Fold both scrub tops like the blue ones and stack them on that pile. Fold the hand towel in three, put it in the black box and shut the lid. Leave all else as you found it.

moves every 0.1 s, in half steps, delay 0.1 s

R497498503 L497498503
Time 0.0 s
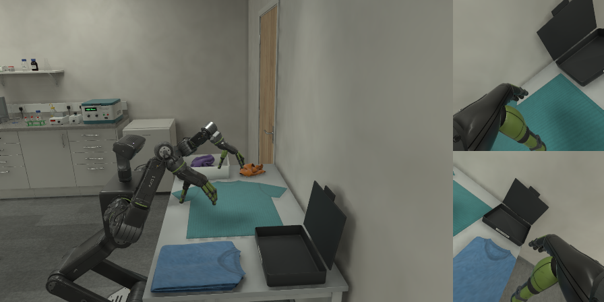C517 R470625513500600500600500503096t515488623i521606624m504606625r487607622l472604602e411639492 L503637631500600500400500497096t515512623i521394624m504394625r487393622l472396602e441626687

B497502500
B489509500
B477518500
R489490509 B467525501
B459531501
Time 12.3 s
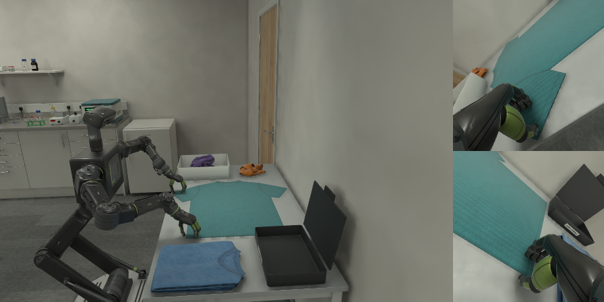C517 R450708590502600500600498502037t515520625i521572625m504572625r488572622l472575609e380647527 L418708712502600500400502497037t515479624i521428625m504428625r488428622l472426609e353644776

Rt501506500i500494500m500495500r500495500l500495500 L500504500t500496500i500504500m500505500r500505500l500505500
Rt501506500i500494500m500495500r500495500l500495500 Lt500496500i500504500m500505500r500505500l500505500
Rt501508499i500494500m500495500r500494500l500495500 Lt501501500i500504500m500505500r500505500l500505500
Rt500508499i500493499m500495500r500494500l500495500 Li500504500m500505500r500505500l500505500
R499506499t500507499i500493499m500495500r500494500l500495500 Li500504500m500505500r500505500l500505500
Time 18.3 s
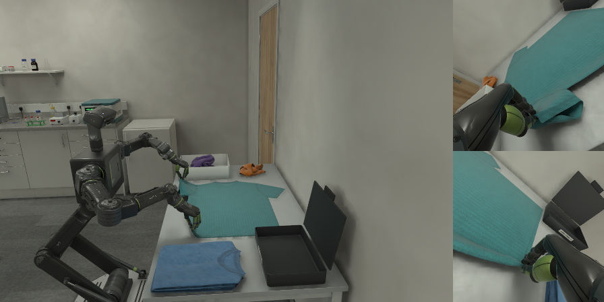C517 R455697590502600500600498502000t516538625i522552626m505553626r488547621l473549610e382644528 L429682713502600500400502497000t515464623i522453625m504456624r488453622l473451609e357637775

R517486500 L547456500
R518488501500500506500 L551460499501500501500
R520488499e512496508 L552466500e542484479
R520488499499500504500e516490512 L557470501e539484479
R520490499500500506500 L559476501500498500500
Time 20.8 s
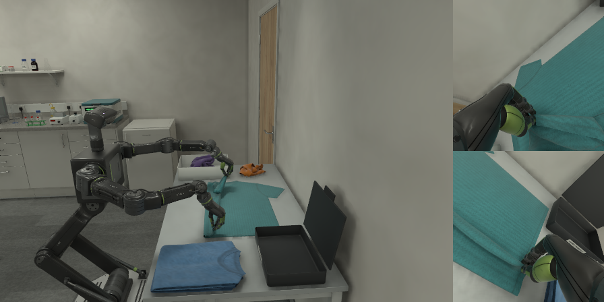C517 R482698591483599500599517503000t516538625i522552626m505553626r488547621l473549610e401643548 L499682714500600500400500496000t515464623i522453625m504456624r488453622l473451609e401637737

hold
hold
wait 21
R496498499 L494498500 B501500500
R493498499 L492498500 B502500500
R492498500 L492498500 B503500500
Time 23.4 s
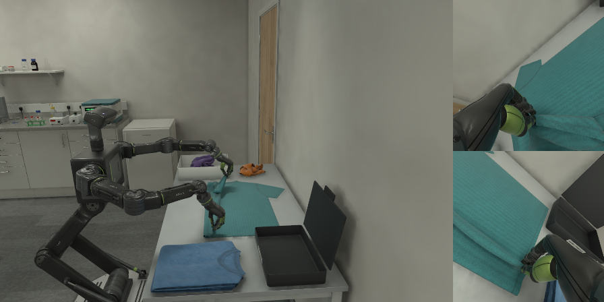C517 R481698591483599500599517502000t516538625i522552626m505553626r488547621l473549610e401643548 L498682714501600500400501496000t515464623i522453625m504456624r488453622l473451609e401638738

R489498500e500494497 L489498500 B505500500
R487498499 L486498500 B506500500
R484498499 L484498499 B507500500
R480498501 L482498499 B508500500
R479496499 L479496499 B509500500
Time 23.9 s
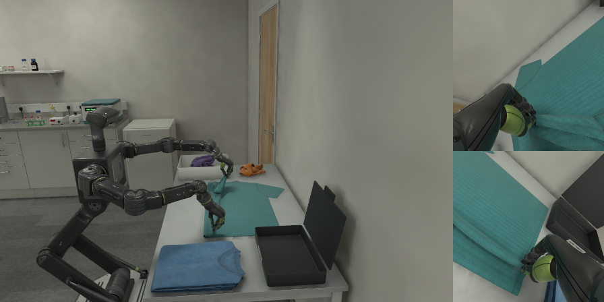C517 R481698591483599500599517502000t516538625i522552626m505553626r488547621l473549610e402642546 L499682714501600501400501496000t515464623i522453625m504456624r488453622l473451609e402638741

R479498499 L479498499 B510500500
R477498501 L476498499 B511500500
R476498499 L473498499 B512500500
R473498499501500501500 L473498499 B512500500
R470498499 L472498498499502501500 B513500500
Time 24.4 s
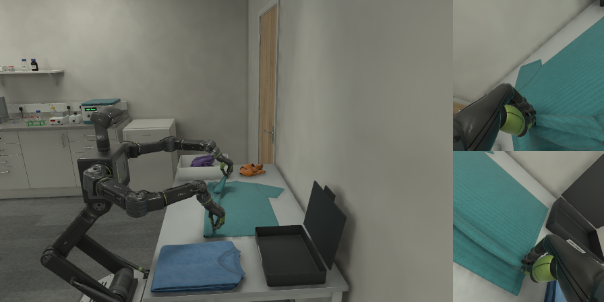C517 R481698591483599500599517502000t516538625i522552626m505553626r488547621l473549610e405642542 L498682714501600501400501496000t515464623i522453625m504456624r488453622l473451609e404638746

R469496498 L467496499 B514500499
R469498498 L467496499 B515500499
R469498498 L467498499 B516500500
R467498499 L467498499 B516500500
R466498498 L466498498 B516500500
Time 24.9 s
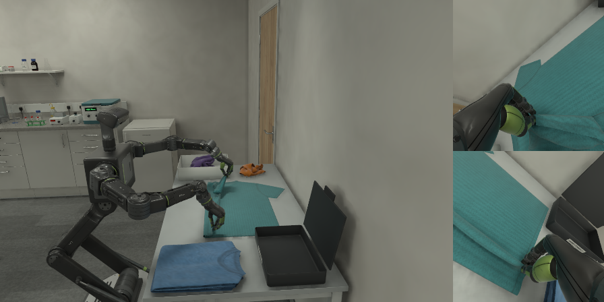C517 R481698591483599500599517502000t516538625i522552626m505553626r488547621l473549610e408642538 L498682714500600500400500497000t515464623i522453625m504456624r488453622l473451609e407638752

R463498498 L463498498 B517500500
R463498498e485490483 L463498498 B517500500
R465500500e485492486 L466498498e486496517 B517500500
R465498500 L465496500 B517500500
R465496500 L465494500 B517500500
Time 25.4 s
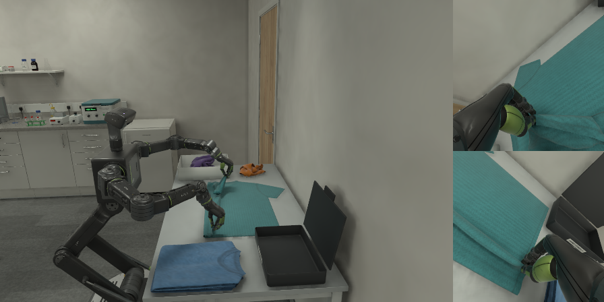C517 R481698591483599500599517502000t516538625i522552626m505553626r488547621l473549610e412642533 L498682714500600500400500497000t515464623i522453625m504456624r488453622l473451609e411638758

R463500498 L465502500 B517500500
R463496498 L463498498 B517500500
R465496500 L463498498 B517500499
R466498498 L465498500 B517500499
R466500498 L466498498 B517500500
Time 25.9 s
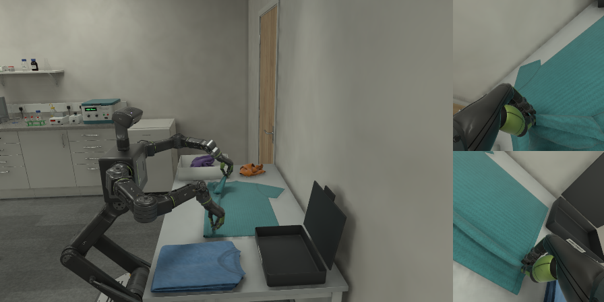C517 R481698590483599500599517502000t516538625i522552626m505553626r488547621l473549610e417641529 L498682714500600500400500497000t515464623i522453625m504456624r488453622l473451609e415638763

R469500498 L469498498 B516500500
R467498499 L469498498 B515500500
R469496498 L469496501 B514500500
R470498499 L470496499 B513500500
R473498499 L473498499 B513500500
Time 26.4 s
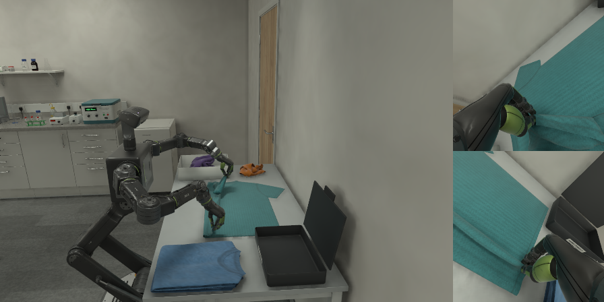C517 R481698590483599500599517502000t516538625i522552626m505553626r488547621l473549610e420641526 L499682714500600500400500497000t515464623i522453625m504456624r488453622l473451609e418638767

R474498498 L474498498 B512500500
R476498499 L476498499 B512500500
R477498501 L477498501 B511500500
R480498501 L480498501 B509500500
R482498499 L482498499 B508500500
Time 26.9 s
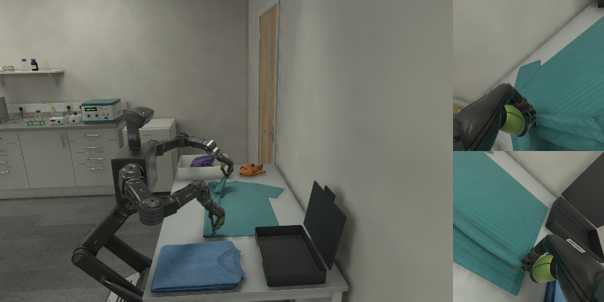C517 R481698590483599500598517502000t516538625i522552626m505553626r488547621l473549610e424641524 L499682714500600500400500497000t515464623i522453625m504456624r488453622l473451609e421638770

R482498499 L482498499 B507500500
R487498499 L484498499 B506500500
R490498499 L489498500 B505500500
R490498499 L492498500 B504500500
R492498500 L494498500 B503500500
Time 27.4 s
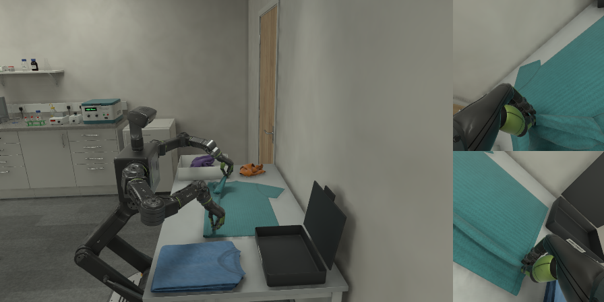C517 R481698590483599500598517502000t516538625i522552626m505553626r488547621l473549610e425641523 L499682714500600500400500497000t515464623i522453625m504456624r488453622l473451609e423638771

L494498500
hold
hold
hold
hold
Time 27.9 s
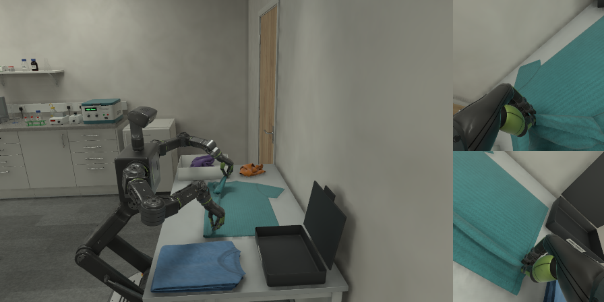C517 R481698590483599500598517502000t516538625i522552626m505553626r488547621l473549610e426641523 L498682714500600500400500497000t515464623i522453625m504456624r488453622l473451609e423638772

hold
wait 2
R500500500500500503500 L506502500500500503500
R504500498500500506500 L514508500500500506500
R508502497499500510500 L521516498499500510500
R511504497499500513500 L527520498499500513500
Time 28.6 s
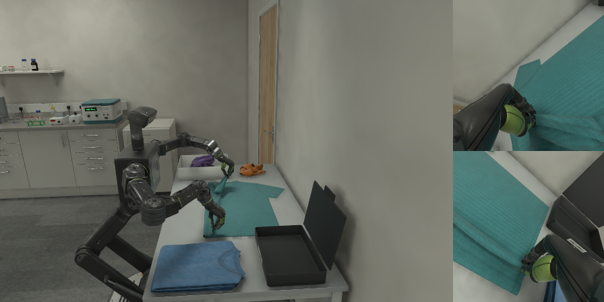C517 R482698590481598500598519502000t516538625i522552626m505553626r488547621l473549610e426641524 L500683714498600500400498497000t515464623i522453625m504456624r488453622l473451609e425638771

R511506497499500516500 L528522499500500514500
R511504500499500516500 L527524498500500514500
R510504498500500514500 L524526498499500516500
R508506500500500514500 L523528499499500516500
R506506500499500513500 L521528501500500517500
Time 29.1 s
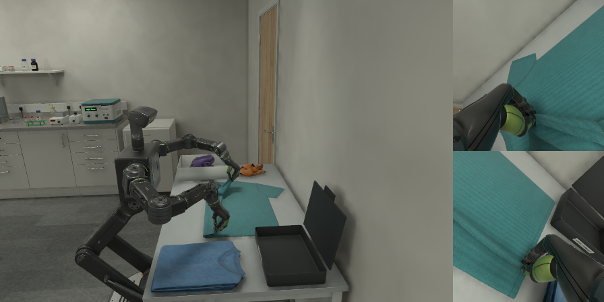C517 R485700590467595500595533502000t516538625i522551626m505552626r488547621l473549610e431642527 L507690713484599499401484497000t515464623i522452625m504456624r488453622l473451609e433639765

R506506500499500513500 L520530502500500517500
R507506498499500513500 L517532502499500518500
R506506500500500511500 L517532502499500518500
R503506500500500508500 L513526501500500514500
R501504501499500507500 L507518501500500508500
